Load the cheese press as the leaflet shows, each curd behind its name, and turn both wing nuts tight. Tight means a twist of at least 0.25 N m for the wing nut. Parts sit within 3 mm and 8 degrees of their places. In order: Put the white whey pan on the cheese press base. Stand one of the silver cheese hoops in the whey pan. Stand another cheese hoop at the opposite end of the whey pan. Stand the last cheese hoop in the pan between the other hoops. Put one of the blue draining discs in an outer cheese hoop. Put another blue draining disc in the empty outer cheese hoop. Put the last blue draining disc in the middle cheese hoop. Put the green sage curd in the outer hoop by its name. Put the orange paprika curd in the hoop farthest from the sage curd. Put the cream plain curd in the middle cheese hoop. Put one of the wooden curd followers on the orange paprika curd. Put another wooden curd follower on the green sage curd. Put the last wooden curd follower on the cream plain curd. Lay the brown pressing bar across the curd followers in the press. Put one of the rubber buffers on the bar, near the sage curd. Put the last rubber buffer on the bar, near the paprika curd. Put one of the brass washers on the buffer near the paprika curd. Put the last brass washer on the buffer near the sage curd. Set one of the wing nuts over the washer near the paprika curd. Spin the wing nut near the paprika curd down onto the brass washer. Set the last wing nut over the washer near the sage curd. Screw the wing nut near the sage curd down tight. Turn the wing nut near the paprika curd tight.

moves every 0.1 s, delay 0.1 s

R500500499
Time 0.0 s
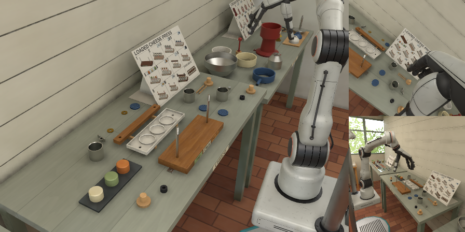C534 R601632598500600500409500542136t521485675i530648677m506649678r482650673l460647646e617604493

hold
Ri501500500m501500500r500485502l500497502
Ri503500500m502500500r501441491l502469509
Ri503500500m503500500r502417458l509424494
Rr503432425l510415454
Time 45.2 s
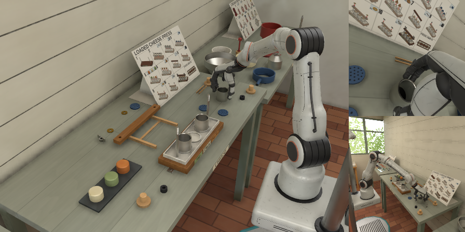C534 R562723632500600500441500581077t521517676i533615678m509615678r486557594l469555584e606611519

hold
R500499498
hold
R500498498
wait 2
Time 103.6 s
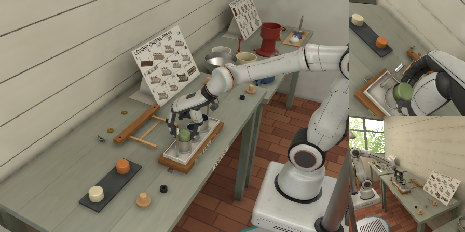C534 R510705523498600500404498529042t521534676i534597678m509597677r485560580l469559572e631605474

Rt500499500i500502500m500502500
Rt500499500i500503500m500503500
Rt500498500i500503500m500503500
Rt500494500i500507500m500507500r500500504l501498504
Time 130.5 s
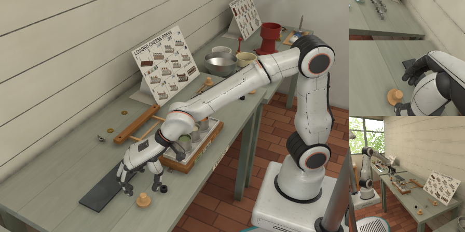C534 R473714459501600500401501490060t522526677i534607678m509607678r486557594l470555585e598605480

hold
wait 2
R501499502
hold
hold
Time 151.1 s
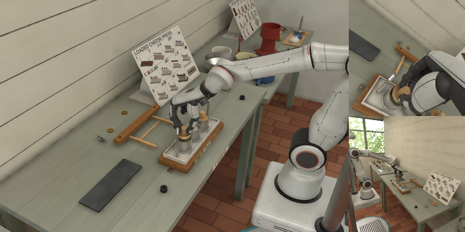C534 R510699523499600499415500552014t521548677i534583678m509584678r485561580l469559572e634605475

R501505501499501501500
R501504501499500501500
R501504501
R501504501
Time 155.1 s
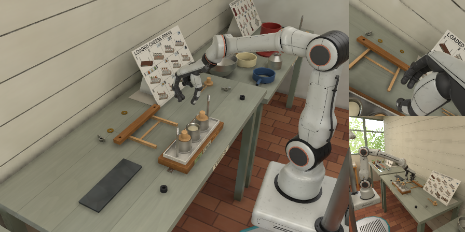C534 R515695574498600496415501552037t522537676i533595678m509595677r486557594l470555585e612603486

R512500552502500500500
R515500551
R517500551
R518502550
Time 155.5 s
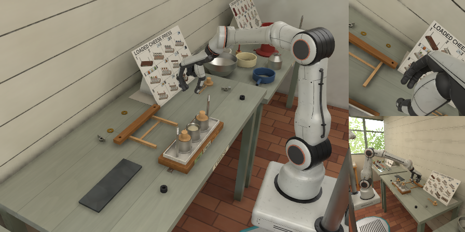C534 R520695597499600497415500552037t522537676i533595678m509595677r486557594l470555585e605605498

R518504550502501500500
R518507550
R518509549
R518512549
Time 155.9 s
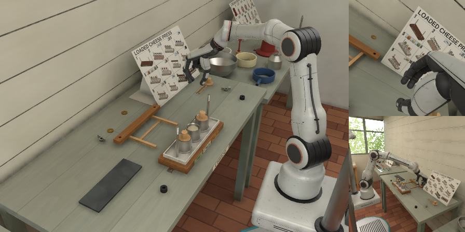C534 R528698619499600498415500552037t522537676i533595678m509595677r486557594l470555585e601610513

R518513547
R518515547
R517515547502500500500
R517515548
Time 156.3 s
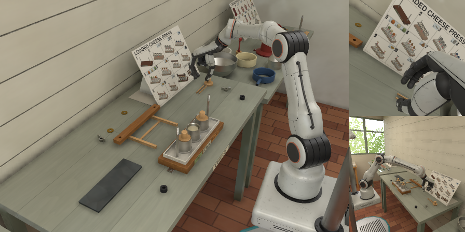C534 R536704640499600498415500552037t522537676i533595678m509595677r486557594l470555585e599618530

R517514548
R517514546
R517514544
R513511537
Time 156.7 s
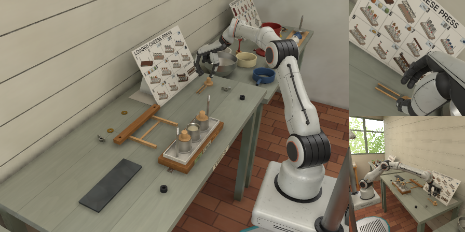C534 R544711661499600498415500552037t522537676i533595678m509595677r486557594l470555585e599633547

R509508528
R505503514
R502500504
hold
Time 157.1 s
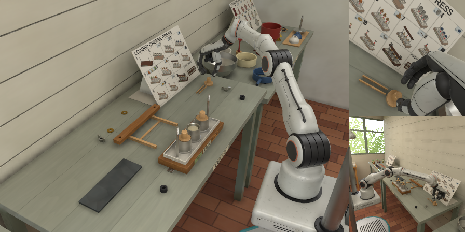C534 R547714671499600499415500552037t522537676i533595678m509595677r486557594l470555585e599647557

R500498499501500499500
hold
hold
hold
hold
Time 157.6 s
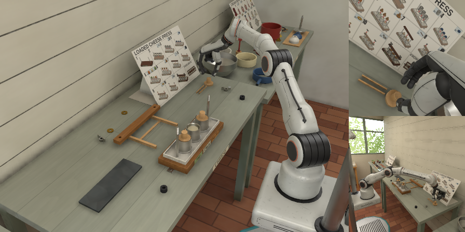C534 R547714672500600500415500552037t522537676i533595678m509595677r486557594l470555585e599647557

hold
R501498498
hold
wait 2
R501506496
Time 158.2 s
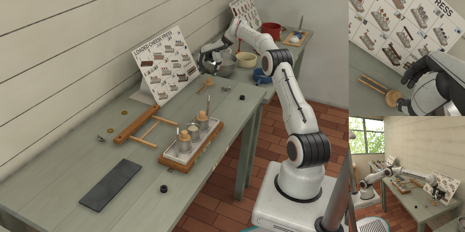C534 R547714671500600500415500552037t522537676i533595678m509595677r486557594l470555585e599647557

R502513495
R502517496
R501516498
R501513499
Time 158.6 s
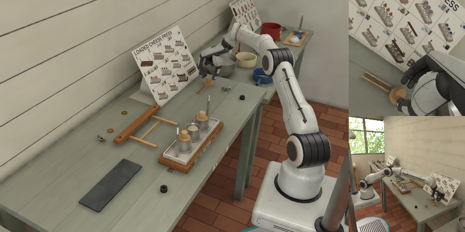C534 R548720670500600500415500552037t522537676i533595678m509595677r486557594l470555585e599646556

R500509499
hold
R500500498
hold
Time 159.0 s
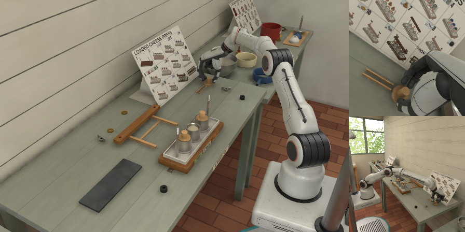C534 R548724670500600500415500552037t522537676i533595678m509595677r486557594l470555585e599646557

hold
R501499499t500502500i500499500m500498500
Rt500504500i500496500m500496500
hold
Rt500504500i500496500m500496500
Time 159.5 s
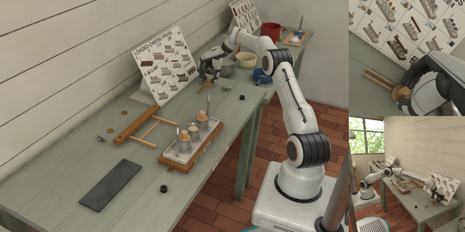C534 R548724670500600500415500552031t522540676i533593678m509592677r486557594l470555585e599646557

Rt500503500i500496500m500496500
Rt500503500i500496500m500496500
Rt499503500i500496500m500496500
Rt499503500i500496500m500496500
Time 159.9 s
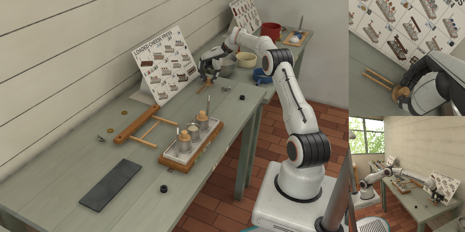C534 R548724670500600500415500552023t522544676i533588678m509588677r486557594l470555585e599646557

Rt500504500i500496500m500496500
Rt500504500i500496500m500496500
Rt500499500i500496500m500501500
Rt500503499i500499499m500499499l500500499
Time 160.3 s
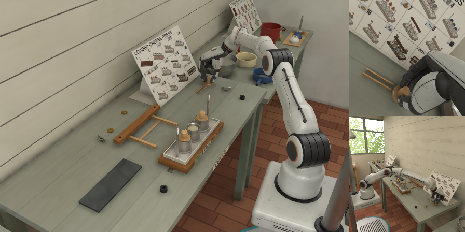C534 R548724670500600500415500552017t521546677i534584678m509584678r486557594l470555585e599646557

Rt501508498i499498499m500497499r500500497l500501497
Rt501509498m500496499r500500496l501500496
Rr500500496l501501496
R500497498i500496499r500500496l501501496
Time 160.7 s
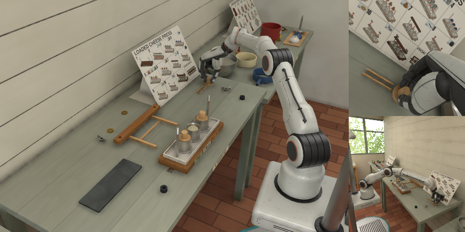C534 R548724670500600500415500552016t521547676i533584678m509584678r486557591l470556582e599646557

R499486496m500496498r500500496l501501496
R498474492t501508498r500501496
R493465479m499495498r500501496l500501497
R489465466t501509498r500501496l500501497
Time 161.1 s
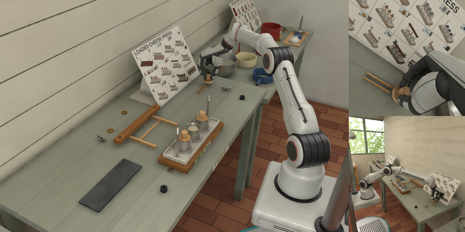C534 R547717668500600500415500552016t521547676i534584678m509584678r486558585l470557577e599643555

R486463460i499496499r500501496l500501497
R487464460t501510497m500495498l500501497
R487464459i499495498r499502498
R486464459t501511497m500494498r499502498l500501499
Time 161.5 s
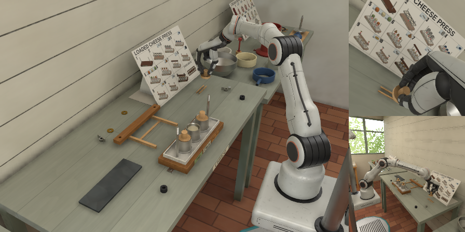C534 R541702652500600501415499553015t522548676i534584678m509584678r486559581l469559573e599627541

R485466457499500500500
R485470455
R484475452
R483481450
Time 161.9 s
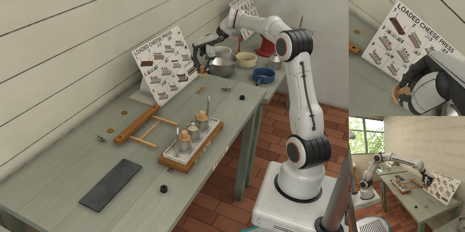C534 R535688633499600501415499553015t522548676i534583677m509584678r486560580l469559572e600615525

R482489448
R482494448
R482497448
R482498447
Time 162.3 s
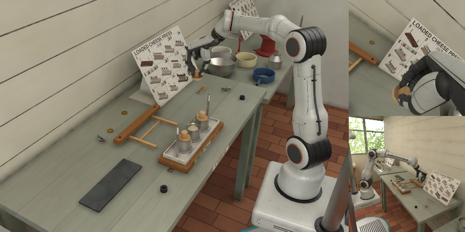C534 R527684612499600501415499553015t522548676i534583677m509584678r486560580l469559572e603608508

R482499447
R483499449
R485500449
R488503448
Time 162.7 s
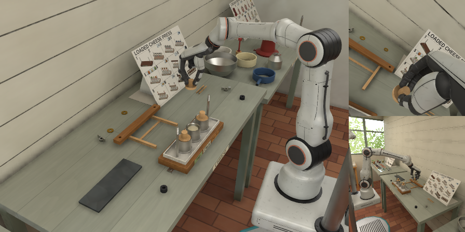C534 R519684589500600501415499553015t522548676i534583677m509584678r486560580l469559572e608604493

R496508448
R503514447
R506516448
R507516450
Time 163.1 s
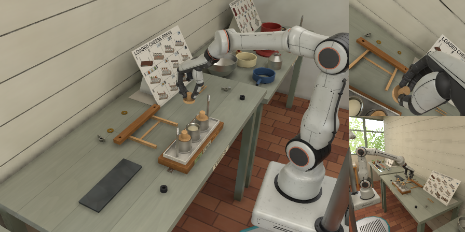C534 R517689567499600501415499553015t522548676i534583677m509584678r486560580l469559572e616603481

R506516450
R506515453
R505513461
R504509472
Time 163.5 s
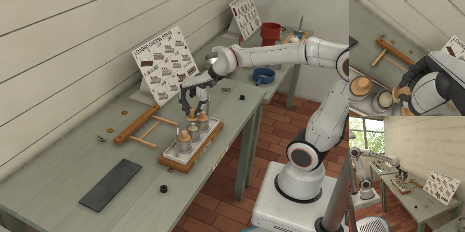C534 R519696546499600501415499553015t522548676i534583677m509584678r486560580l469559572e629605472

R502505485
hold
hold
hold
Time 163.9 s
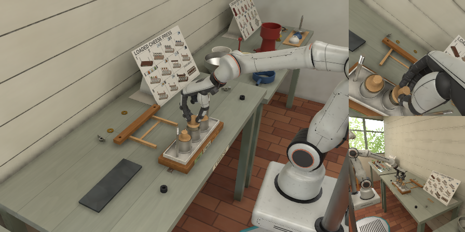C534 R520698540499600501415499553015t522548676i534583677m509584678r486560580l469559572e633606470

hold
hold
R500500501
hold
R500500501
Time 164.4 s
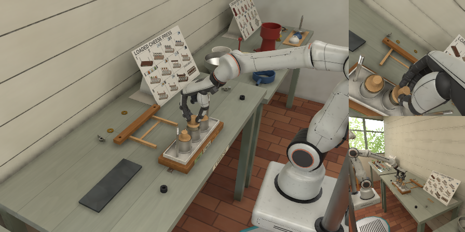C534 R520698540499600500415500552015t522548676i534583677m509584678r486560580l469559572e633606470

hold
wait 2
R501502500
R501504500501500500500
R501505499502500500500
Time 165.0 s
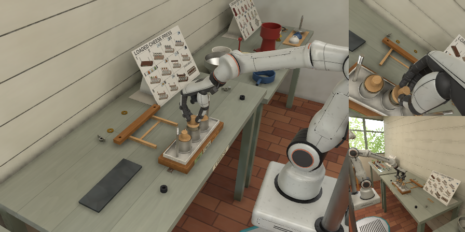C534 R520698541499600500415500552015t522548676i534583677m509584678r486560580l469559572e632605470

R501504499
R500504500501500500500t500510497m500493497r500501499
R500505500
R501505500
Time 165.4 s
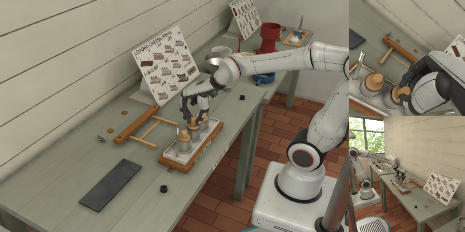C534 R520700540500600502415498552015t521548676i534583677m509584678r486560580l469559572e633605470

R501504500
R500504500
R500505500
R501505500
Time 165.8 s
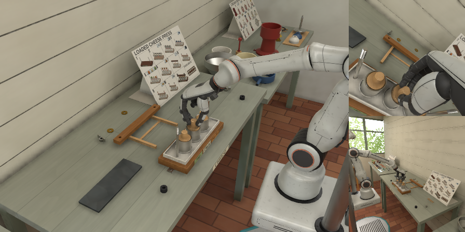C534 R520702540500600502415499552015t521547676i534583677m509584678r486561579l469559572e632605471

R501504501
R500502501
hold
R500500500
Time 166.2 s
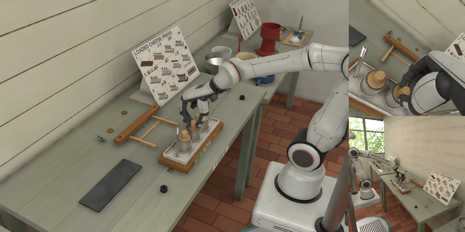C534 R520704540500600502415499552015t521547676i534583677m509583677r486561579l469559572e632605471

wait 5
Rt500506499i499498500m500497499
Rt500501500i500499500m500499500
Rt500499500i500501500m500501500
Rt500499500i500502500m500502500
Rt500498500i500503500m500502500
Rt500498500i500503500m500503500
Rt500492500i500508500m500509500r500498503l500499502
